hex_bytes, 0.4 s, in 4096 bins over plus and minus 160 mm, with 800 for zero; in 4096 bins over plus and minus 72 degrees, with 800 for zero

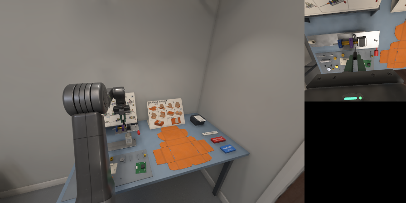R -219 441 648, 0 100 0, 97 0 25, 12. Camera 707, 0 40 92, 100 0 0

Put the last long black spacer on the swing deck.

7FE7FF832800800800FF5
